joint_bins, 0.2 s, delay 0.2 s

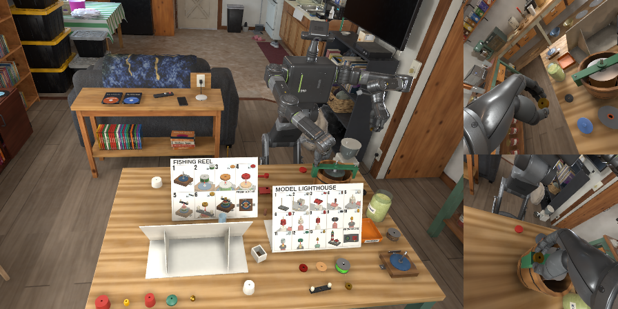R joints 82 3 -90 26 119 -105 -124, 509 -67 210, -1 1 -100, -86 51 1, 22, tips 15 29 124, 24 64 126, 6 68 125, -10 40 66, -22 40 59. L joints 96 62 -84 126 64 -84 67, 422 247 354, 2 0 -100, -100 -5 -2, 19, tips 15 -28 124, 23 -63 125, 6 -62 125, -10 -43 56, -22 -42 51. Torso joints 380. Base. Camera 1709 -743 1161, -80 15 -58, 14 99 6

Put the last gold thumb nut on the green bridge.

128 144 127 153 138 146 159 53 128 126 128 128 128 128 128 128 128 128 128 128 128 128 128 128 128 128 128 128 128 128 11 128 128 128 128 128 128 128 128 128 128 128 128 128 128 128 128 128 128 128
